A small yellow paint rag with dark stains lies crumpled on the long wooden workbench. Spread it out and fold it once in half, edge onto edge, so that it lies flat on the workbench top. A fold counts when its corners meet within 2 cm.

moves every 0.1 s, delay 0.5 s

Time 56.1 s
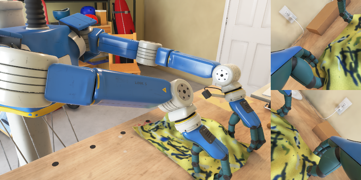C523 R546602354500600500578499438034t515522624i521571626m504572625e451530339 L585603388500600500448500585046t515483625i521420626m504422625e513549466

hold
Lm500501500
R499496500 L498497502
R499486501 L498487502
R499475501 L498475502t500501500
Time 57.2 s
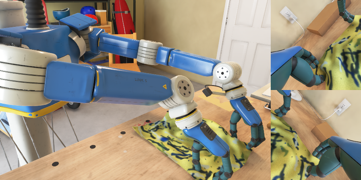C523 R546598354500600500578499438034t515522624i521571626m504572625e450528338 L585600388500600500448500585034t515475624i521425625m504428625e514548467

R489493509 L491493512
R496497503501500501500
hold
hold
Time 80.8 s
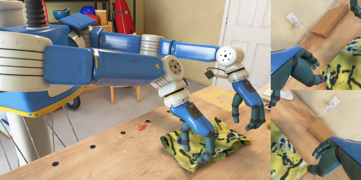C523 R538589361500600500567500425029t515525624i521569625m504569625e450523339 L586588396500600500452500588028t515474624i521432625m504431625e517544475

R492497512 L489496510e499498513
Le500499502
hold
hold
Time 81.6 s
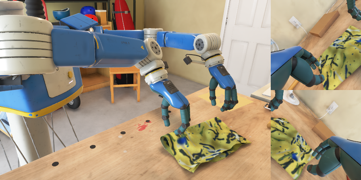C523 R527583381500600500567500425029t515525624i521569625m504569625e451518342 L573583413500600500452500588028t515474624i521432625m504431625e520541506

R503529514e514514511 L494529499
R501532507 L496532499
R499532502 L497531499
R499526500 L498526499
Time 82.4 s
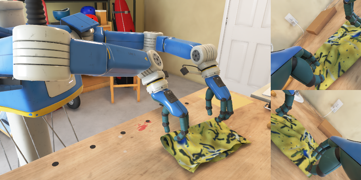C523 R529594387500600500567500425029t515525624i521569625m504569625e457523346 L571594413500600500452500588028t515474624i521432625m504431625e520546507

hold
R499499500
R499494500 L499494500
R499486500 L499486500
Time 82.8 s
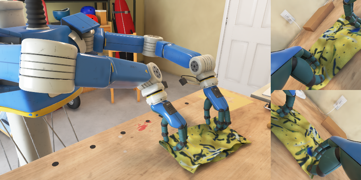C523 R529603387500600500567500425029t515525624i521569625m504569625e458528346 L570603412500600500452500588028t515474624i521432625m504431625e519550506

R499475500 L499475500
R499466500e496482500 L498465500
R498465500e495480500 L498464500
R498470500 L498470500
R498481500 L499481500
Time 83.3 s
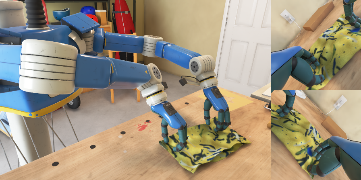C523 R529603387500600500567500425029t515525624i521568625m504569625e458528346 L570603412500600500452500588028t515474624i521432625m504431625e519550506

R499491500
R500496500 L500496500
hold
hold
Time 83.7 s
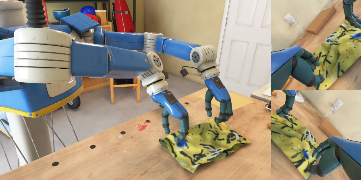C523 R529592387500600500567500425029t515525624i521568625m504569625e456522346 L570592412500600500452500588028t515474624i521432625m504431625e520545507

R491491504 L497491509
R483483508 L496483518
R472471514 L495471531
R464464518 L493464538
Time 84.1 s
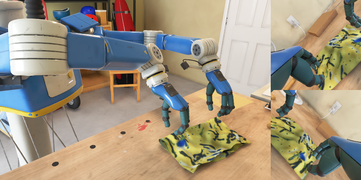C523 R529588387500600500567500425029t515525624i521568625m504569625e456520346 L571588412500600500452500588028t515474624i521432625m504431625e520543506

R460460520 L493460543
R461462519e489475501 L493462542e490481532
R469469515 L495469534
R478478510 L496477523
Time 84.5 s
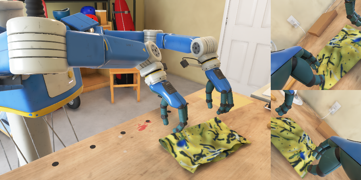C523 R527585388500600500567500426029t515525624i521568625m504569625e455518346 L570585415500600500452500588028t515474624i521432625m504431625e520542509

R487488505 L498488512
L499495503
hold
hold
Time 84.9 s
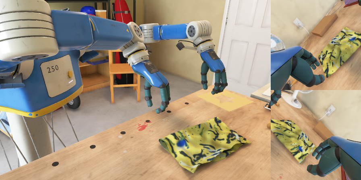C523 R513572395501600500567500426029t515525624i521568625m504569625e450510345 L568572430500600500452501588028t515474624i521432625m504431625e517536522

L498498500
hold
hold
hold
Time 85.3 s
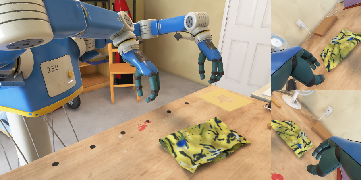C523 R508567398500600500567500426029t515525624i521568625m504569625e449506345 L568566436500600500452500588028t515474624i521432625m504431625e515533527

hold
hold
hold
hold
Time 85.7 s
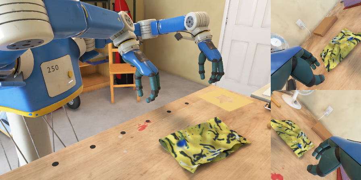C523 R508567398500600500567500425029t515525624i521568625m504569625e449506345 L568566436500600500452500588028t515474624i521432625m504431625e515533527

hold
hold
hold
R499498500
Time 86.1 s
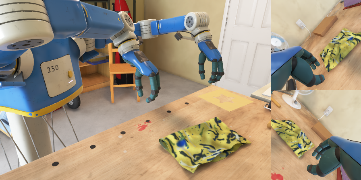C523 R508567398500600500567500425029t515525624i521568625m504569625e449506345 L568566436500600500452500588028t515474624i521432625m504431625e515533527

hold
hold
hold
hold
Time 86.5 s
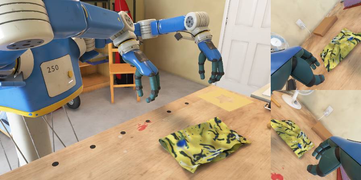C523 R508567398500600500567500425029t515525624i521568625m504569625e449506345 L568566436500600500452500588028t515474624i521432625m504431625e515533527

done
